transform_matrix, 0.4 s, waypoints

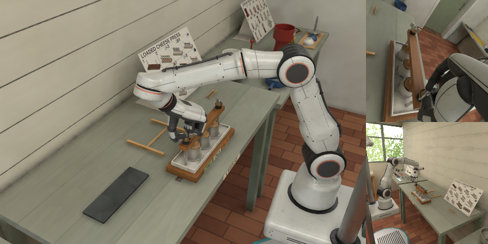R 510 84 995, -1 -1 -100, -60 -80 1, 5, tips 24 48 154, 26 84 157, 9 64 89, -14 61 79, -31 59 72. Camera 95 1032 1772, 34 -75 -56, -91 -41 0
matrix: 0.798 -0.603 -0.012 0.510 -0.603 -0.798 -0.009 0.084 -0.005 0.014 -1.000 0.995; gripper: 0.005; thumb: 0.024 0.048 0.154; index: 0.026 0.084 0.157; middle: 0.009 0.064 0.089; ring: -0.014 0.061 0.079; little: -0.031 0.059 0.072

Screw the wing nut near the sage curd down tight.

matrix: 0.792 -0.611 -0.018 0.510 -0.611 -0.792 -0.008 0.085 -0.009 0.017 -1.000 0.995; gripper: 0.018; thumb: 0.024 0.037 0.155; index: 0.025 0.095 0.156; middle: 0.009 0.063 0.094; ring: -0.014 0.059 0.083; little: -0.031 0.058 0.075
